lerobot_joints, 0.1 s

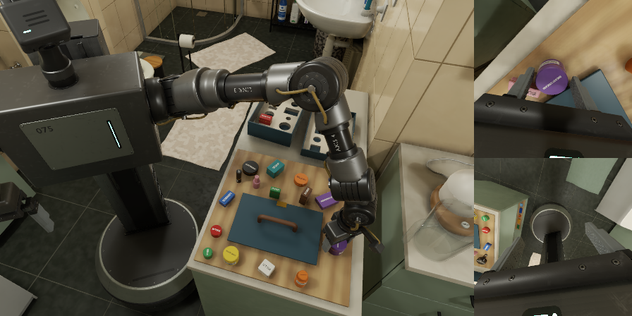R joints 131 19 -85 121 -84 43 -164, 371 -109 330, 0 0 -100, 0 -100 0, 110. L joints -51 134 -7 88 -23 28 -48, 464 609 40, 0 -1 -100, 9 -100 0, 65. Torso joints 644. Camera 741 224 868, -62 18 -77, 28 96 0
{"right_j1.pos": 131.3, "right_j2.pos": 19.4, "right_j3.pos": -85.3, "right_j4.pos": 121.0, "right_j5.pos": -83.7, "right_j6.pos": 42.7, "right_j7.pos": -164.4, "right_grip.pos": 100, "left_j1.pos": -50.9, "left_j2.pos": 134.4, "left_j3.pos": -7.0, "left_j4.pos": 87.9, "left_j5.pos": -23.4, "left_j6.pos": 28.3, "left_j7.pos": -48.4, "left_grip.pos": 59, "t1.pos": 643.7}

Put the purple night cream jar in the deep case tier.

{"right_j1.pos": 131.3, "right_j2.pos": 19.4, "right_j3.pos": -85.3, "right_j4.pos": 121.0, "right_j5.pos": -83.7, "right_j6.pos": 42.7, "right_j7.pos": -164.4, "right_grip.pos": 100, "left_j1.pos": -50.9, "left_j2.pos": 134.3, "left_j3.pos": -7.2, "left_j4.pos": 87.6, "left_j5.pos": -23.4, "left_j6.pos": 28.7, "left_j7.pos": -48.6, "left_grip.pos": 23, "t1.pos": 643.8}
